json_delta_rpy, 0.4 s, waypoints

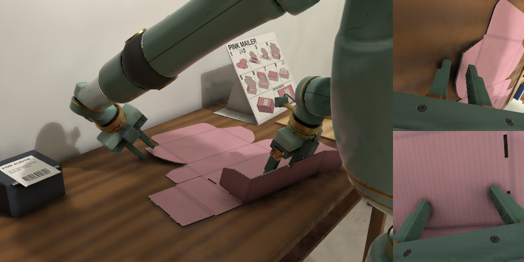R 333 41 17, 35 8 -93, 22 -98 0, 89. L 565 282 27, 16 -63 -76, 9 -76 64, 24. Base. Camera -317 619 463, 81 -44 -38, -48 -88 0

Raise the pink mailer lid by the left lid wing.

{"right": {"position": {"x": -2.0, "y": 0.4, "z": -12.3}, "rotation": {"roll": -0.2, "pitch": 0.8, "yaw": 0.5}}, "left": {"position": {"x": 1.2, "y": -10.3, "z": -0.8}, "rotation": {"roll": 0.0, "pitch": 0.1, "yaw": 0.0}}}
